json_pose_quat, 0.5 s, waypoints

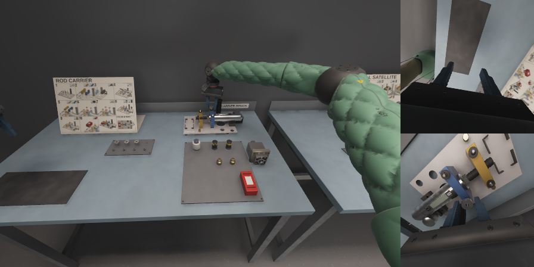R 955 -65 102, 0 0 -100, 34 94 0, 33. L 527 638 215, 0 0 -100, 100 6 0, 62. Base. Head 0 38. Camera 148 5 538, 79 0 -62, 0 -100 0
{"right": {"position": [0.955, -0.065, 0.102], "rotation": [0.002, 0.172, 0.985, -0.001], "gripper": 0.033}, "left": {"position": [0.527, 0.638, 0.215], "rotation": [0.001, 0.686, 0.727, -0.001], "gripper": 0.062}, "base": [0.000, 0.000, 0.000], "head": [-0.003, 0.658]}

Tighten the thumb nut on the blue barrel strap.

{"right": {"rotation": [0.001, -0.243, 0.970, 0.000]}, "left": {"rotation": [0.001, 0.686, 0.727, 0.000]}}
